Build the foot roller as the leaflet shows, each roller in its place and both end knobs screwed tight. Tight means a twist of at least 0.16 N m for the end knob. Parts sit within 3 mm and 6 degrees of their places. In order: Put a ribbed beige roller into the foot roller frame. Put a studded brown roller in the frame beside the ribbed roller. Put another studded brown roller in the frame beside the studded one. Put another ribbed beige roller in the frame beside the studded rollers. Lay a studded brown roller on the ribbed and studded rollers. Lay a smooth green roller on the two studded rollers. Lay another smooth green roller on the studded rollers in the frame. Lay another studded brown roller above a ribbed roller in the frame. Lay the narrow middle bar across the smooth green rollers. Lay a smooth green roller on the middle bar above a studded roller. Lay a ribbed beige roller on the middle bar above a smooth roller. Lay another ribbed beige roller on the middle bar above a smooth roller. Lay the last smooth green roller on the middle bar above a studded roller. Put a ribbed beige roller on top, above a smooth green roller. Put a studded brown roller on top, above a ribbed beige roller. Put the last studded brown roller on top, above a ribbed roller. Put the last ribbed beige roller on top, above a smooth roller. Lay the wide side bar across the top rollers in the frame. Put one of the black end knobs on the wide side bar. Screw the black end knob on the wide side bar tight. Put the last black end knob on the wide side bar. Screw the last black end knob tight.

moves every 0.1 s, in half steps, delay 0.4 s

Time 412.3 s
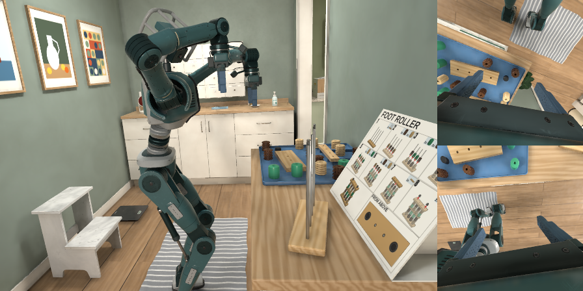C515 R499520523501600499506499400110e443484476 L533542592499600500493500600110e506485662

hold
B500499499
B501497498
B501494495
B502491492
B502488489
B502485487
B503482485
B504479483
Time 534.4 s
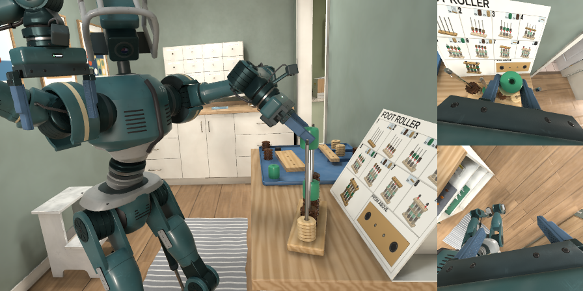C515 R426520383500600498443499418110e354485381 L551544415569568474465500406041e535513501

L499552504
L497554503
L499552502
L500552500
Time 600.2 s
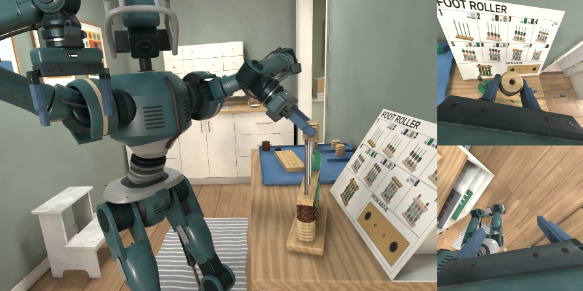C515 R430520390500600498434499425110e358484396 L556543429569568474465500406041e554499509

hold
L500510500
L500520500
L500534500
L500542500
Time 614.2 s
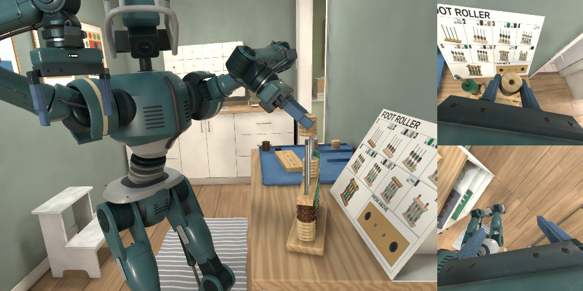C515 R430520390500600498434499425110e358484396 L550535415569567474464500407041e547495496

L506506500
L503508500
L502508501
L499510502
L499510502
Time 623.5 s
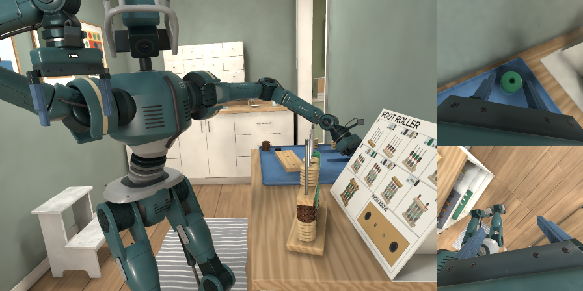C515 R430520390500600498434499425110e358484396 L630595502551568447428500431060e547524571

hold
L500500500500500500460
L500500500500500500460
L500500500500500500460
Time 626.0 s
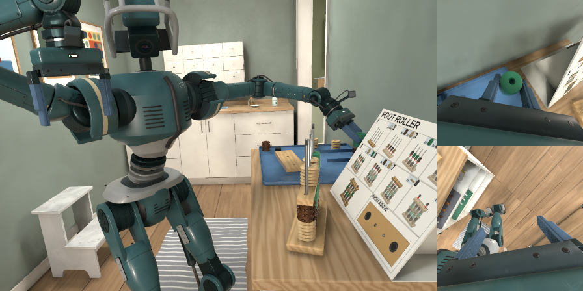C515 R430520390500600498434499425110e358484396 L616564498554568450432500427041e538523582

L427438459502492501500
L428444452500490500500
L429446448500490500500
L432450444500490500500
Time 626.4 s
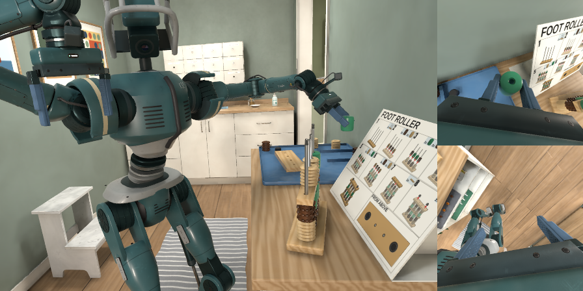C515 R430520390500600498434499425110e358484396 L601548492557568453436500423041e537522584

L434456441499490502500
L438462434500490503500e540442432
L439464424502488501500e541430414
L441470418501488498500e536428402
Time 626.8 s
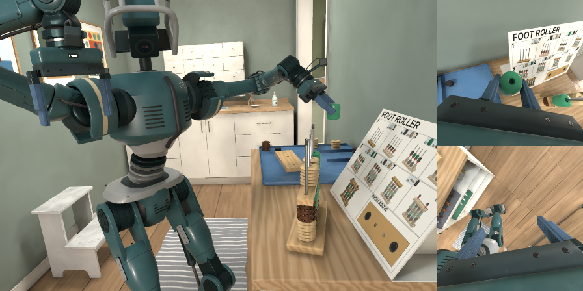C515 R430520390500600498434499425110e358484396 L586536482560567457442500419041e542517577

L444478415500488500500e529436396
L449484412499490502500e522440388
L450488408499490502500e513446380
L451492406500492500500e503452379
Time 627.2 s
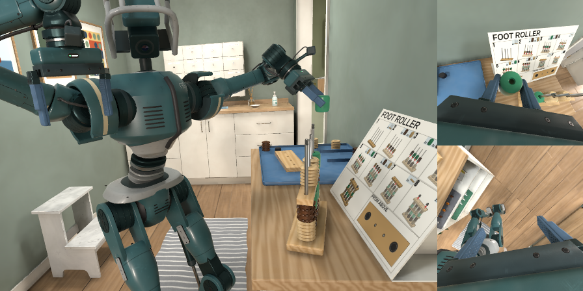C515 R430520390500600498434499425110e358484397 L573529467563568463449501414041e551504560

L453494410500492500500e492458383
L459496410498492499500e483460388
L464502406498492499500e477470388
L468504402500494500500e473482390
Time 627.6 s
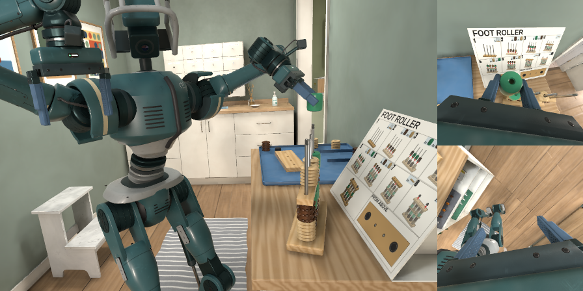C515 R430520390500600498434499425110e358484396 L564527450565568467455500411041e553495542

L468504402500494500500
L467506403500494500500
L468510407498496499500
L475512421
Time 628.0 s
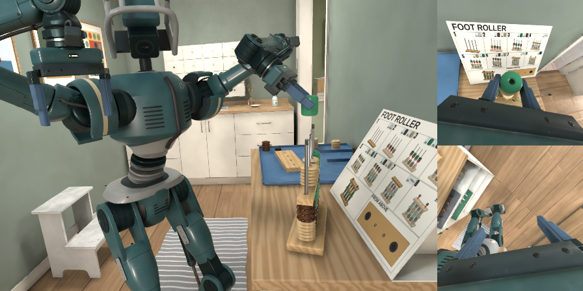C515 R430520390500600498434499425110e358484396 L555526428568568472461500408041e549486512

L481514436497500500500
L487514457
L491514474500500500500
L496510486
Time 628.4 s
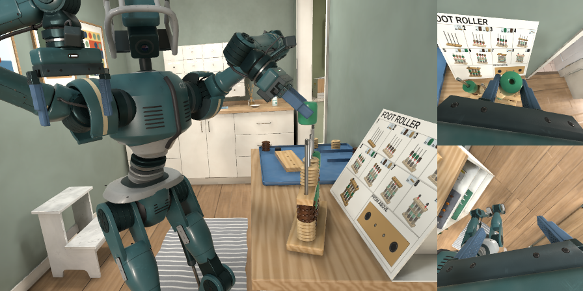C515 R430520390500600498434499425110e358484396 L548528409569568474464501407041e541487492

L497506492
L498502496
hold
hold
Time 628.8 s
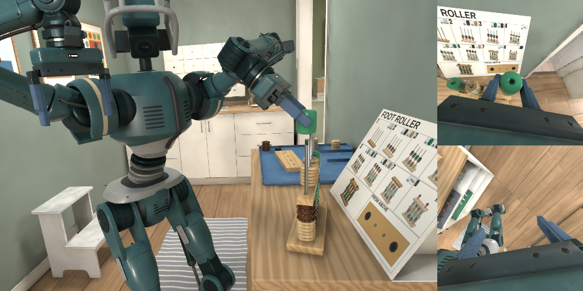C515 R430520390500600498434499425110e358484396 L546531403569568474465500406041e538489485

L502500501
L500504500
L501506498
L500508497
L501510498
L500510500
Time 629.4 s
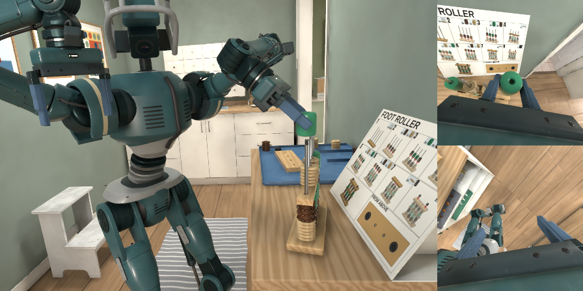C515 R430520390500600498434499425110e358484396 L546532402569568474464500407041e537489485

L500508500
L500508500
L500508500
L500510500
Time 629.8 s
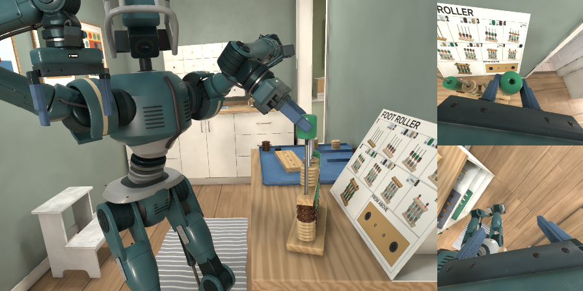C515 R430520390500600498434499425110e358484396 L546534402569568474464500407041e538490484

L501510498
L501512498
L500512500
L500510500
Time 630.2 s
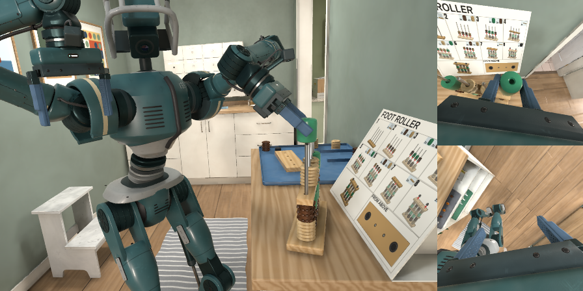C515 R430520390500600498434499425110e358484396 L546535402569568474464500407041e538491484

L500508500
L500506500
hold
hold
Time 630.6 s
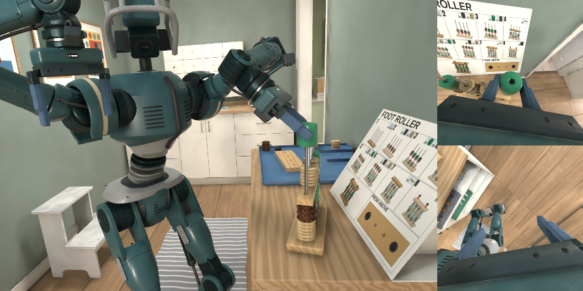C515 R430520390500600498434499425110e358484396 L546538402569568474464500407041e538492484

hold
L500508500
L499520502
L499534502
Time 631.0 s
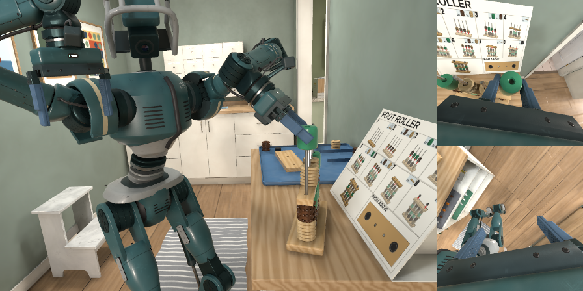C515 R430520390500600498434499425110e358484396 L546539402569568474464500407041e538493484

L500542500
L500546500e499516492
L498548499
L498548499
L500546497
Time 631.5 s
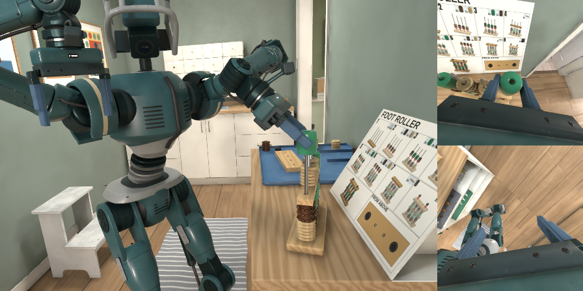C515 R430520390500600498434499425110e358484396 L546543402569568474464500407041e539494483

L502546501
L503542503
L502538501
L499528502
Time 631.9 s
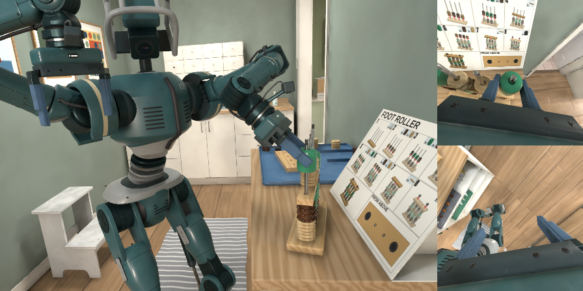C515 R430520390500600498434499425110e358484397 L546554402569568474465500406041e539500481

L499520502
L500514500
hold
L500502500
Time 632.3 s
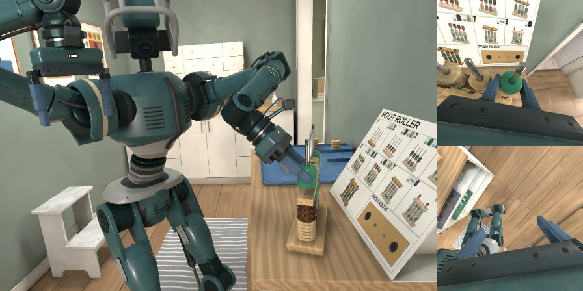C515 R430520390500600498434499425110e358484397 L546562402569568474464500407041e540504480

hold
hold
L500500500500500500514
L500500500500500500506
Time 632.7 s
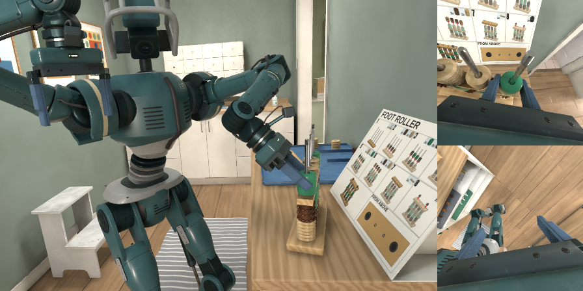C515 R430520390500600498434499425110e358484397 L546565402569568474464500407041e540505480

hold
hold
L496498502
L490496502
L479490506
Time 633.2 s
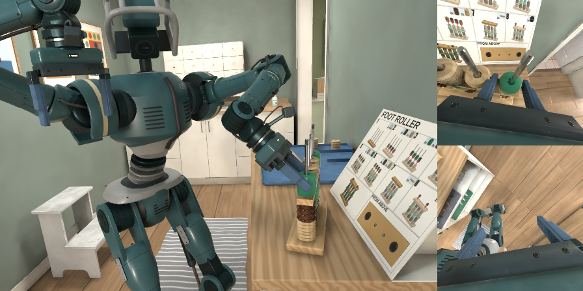C515 R430520390500600498434499425110e358484397 L546565402569568474464500407050e540505480

L467482511
L457476516
L455476519
L463484516
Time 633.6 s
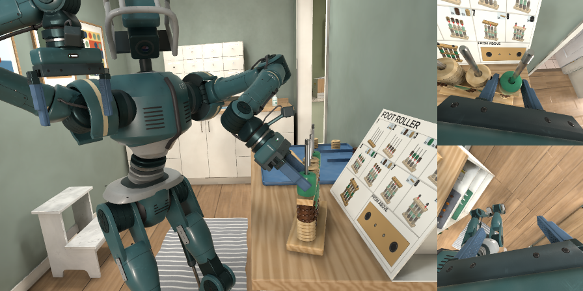C515 R430520390500600498434499425110e358484397 L545565402569568474464500407047e540505480

L481492507
hold
L502500501
hold
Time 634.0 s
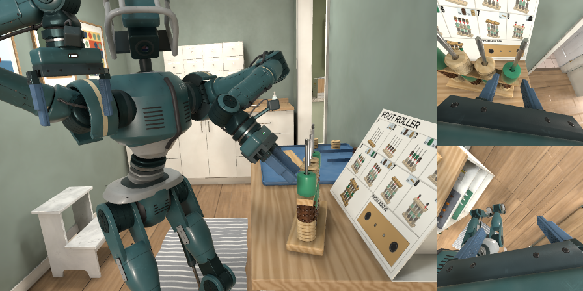C515 R430520390500600498434499425110e358484397 L536560406569568474464500407047e538501479

L504500511500500500515
L507500529e512488520
L511500554e523482538
L516502580
L523504593500502500500
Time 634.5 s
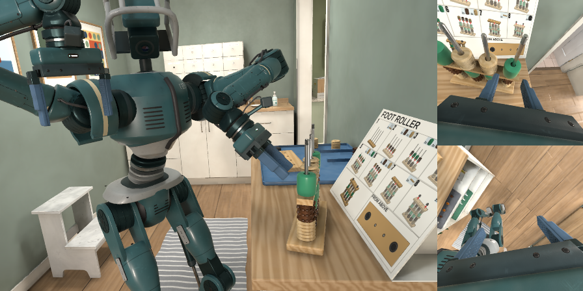C515 R430520390500600498434499425110e358484397 L535559407569568474464500407047e539501480

L529504598500504500500
L533502599500506500500
L535500598500506500500e535492604
L539498596502508501500e530494612
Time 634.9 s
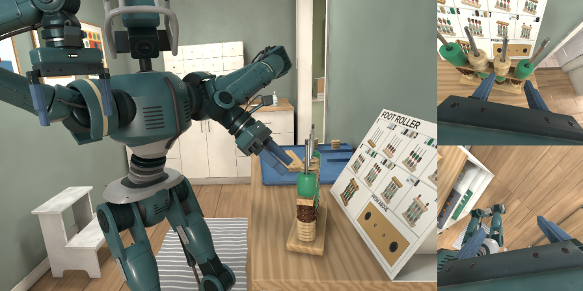C515 R430520390500600498434499425110e358484396 L538559420569568473464500407062e546498491

L543496592502510501500e523500624
L548498588500512500500e515510636
L551500585501512498500
L556498582501512498500
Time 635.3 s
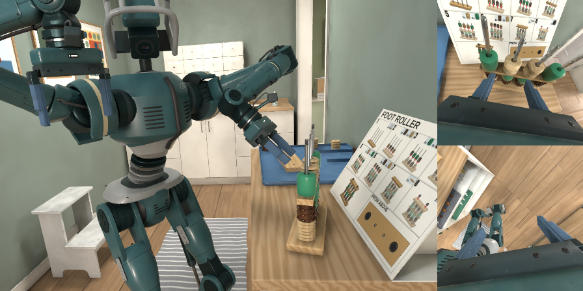C515 R430520390500600499434499425110e358484396 L545560440567567470460499408062e554496513

L565500581502514501500
L571500577500514500500
L574500574500514500500
L574502574500512500500
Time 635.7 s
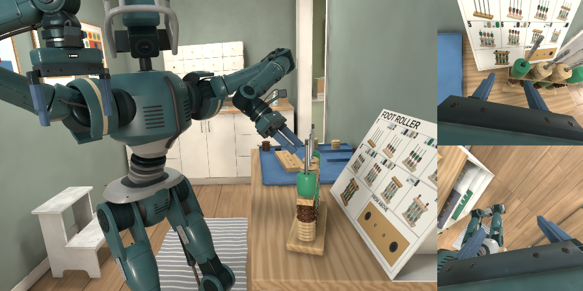C515 R430520390500600499434499425110e358484396 L555559458565568464452500412062e555501543

L578504575500510500500
L573506578501510498500
L565504581501508498500
L555504586500506500500
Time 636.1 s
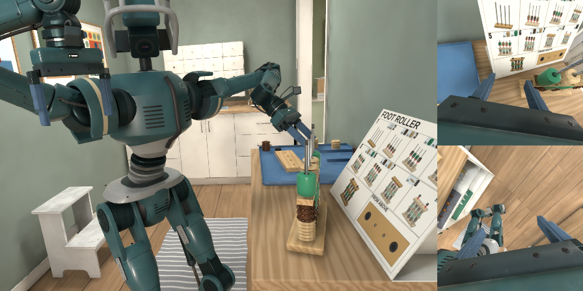C515 R430520390500600499434499425110e358484396 L570559474560568458443500418062e545515573

L546504591500504500500e430558548
L540506595e432556539
L537506595e437546531
L533506597e440538525
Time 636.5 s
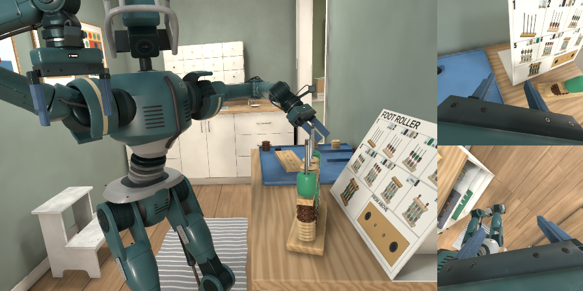C515 R430520390500600498434499425110e358484396 L585560490557568454438500422062e531528589

L528510597e441534520
L522514600e443532517
L518512602501498498500e446526514
L517510604e453522509
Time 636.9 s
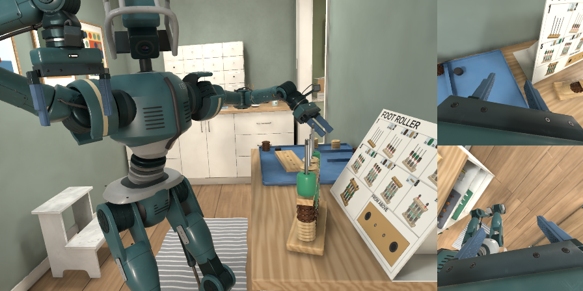C515 R430520390500600498434499425110e358484397 L592561508557568453437499423062e520537595

L518508602500496500500e461518506
L517512604500496500500e468518504
L517518604502496501500e472516502
L517516604e479512500
